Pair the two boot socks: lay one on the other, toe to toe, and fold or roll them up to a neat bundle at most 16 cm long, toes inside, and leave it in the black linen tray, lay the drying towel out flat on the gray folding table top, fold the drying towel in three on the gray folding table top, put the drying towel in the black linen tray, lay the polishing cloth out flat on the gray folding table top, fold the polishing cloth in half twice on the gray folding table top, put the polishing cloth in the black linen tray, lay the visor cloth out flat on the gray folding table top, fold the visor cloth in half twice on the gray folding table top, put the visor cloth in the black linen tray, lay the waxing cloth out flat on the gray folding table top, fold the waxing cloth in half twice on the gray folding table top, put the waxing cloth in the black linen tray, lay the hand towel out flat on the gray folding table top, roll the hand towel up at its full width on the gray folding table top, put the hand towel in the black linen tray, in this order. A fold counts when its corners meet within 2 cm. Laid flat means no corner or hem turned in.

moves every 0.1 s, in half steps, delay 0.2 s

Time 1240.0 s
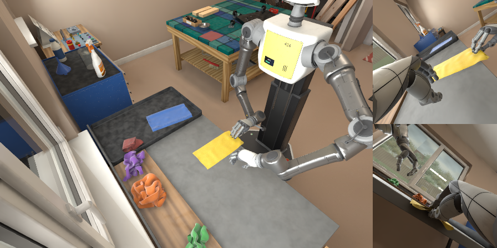C547 R558766468429550451460414470000t516539636i525554636m507555637r489551632e579738583 L552741405477596516576528441035t514475634i524424635m506423635r489423632e656665382

R499496502t503525491
R496486499503500495500t503525491
R492474497507500490500t503525491
R487458494511500484500t503525491
R499498502500500500500t503525491
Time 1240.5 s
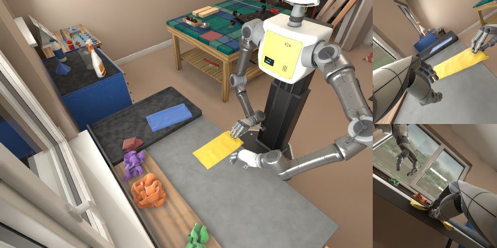C547 R557765468430552452458415469000t517539636i525554636m507555637r489551632e579738583 L552741405477596516576528441035t514475634i524424635m506423635r489423632e656665382

Rt503525491
Rt503525491
R502496501t503525491
Rt503525491
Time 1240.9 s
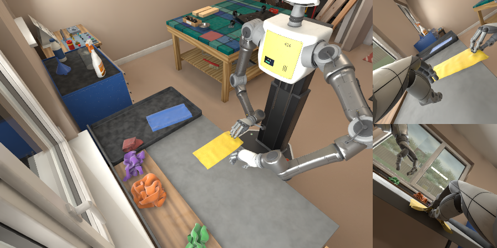C547 R557764468430553452458415468000t517539636i525554636m507555637r489551632e579738584 L552741405477596516576528441035t514475634i524424635m506423635r489423632e656665382

Rt503525491
Rt503525491
Rt503525491
Rt503525491
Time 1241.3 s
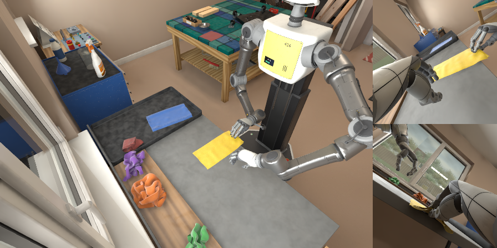C547 R557764468430553452457415468000t517540636i525554636m507555637r489551632e579738584 L552741405477596516576528441035t514475634i524424635m506423635r489423632e656665382

Rt503525491
Rt503524491
Rt503524491
Rt503525491
